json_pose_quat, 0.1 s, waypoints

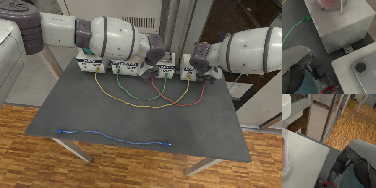R 740 -281 36, 22 9 -97, 1 -100 -9, 0, tips 24 43 133, 27 69 136, 9 56 78. L 738 9 37, 21 -49 -85, 1 -86 50, 0, tips 24 -45 133, 27 -70 136, 9 -56 79. Base. Head 7 53. Camera 164 9 628, 60 7 -80, 12 -99 0
{"right": {"position": [0.740, -0.281, 0.036], "rotation": [0.044, -0.993, 0.001, -0.108], "gripper": 0.000, "thumb": [0.024, 0.043, 0.133], "index": [0.027, 0.069, 0.136], "middle": [0.009, 0.056, 0.078]}, "left": {"position": [0.738, 0.009, 0.037], "rotation": [0.258, 0.960, 0.031, 0.100], "gripper": 0.000, "thumb": [0.024, -0.045, 0.133], "index": [0.027, -0.070, 0.136], "middle": [0.009, -0.056, 0.079]}, "base": [0.000, 0.000, 0.000], "head": [0.122, 0.926]}

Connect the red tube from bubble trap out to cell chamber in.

{"right": {"position": [0.739, -0.280, 0.037], "thumb": [0.025, 0.047, 0.133], "index": [0.028, 0.064, 0.133]}, "left": {"position": [0.740, 0.008, 0.035], "thumb": [0.026, -0.053, 0.129], "index": [0.029, -0.059, 0.130]}, "head": [0.132, 0.921]}
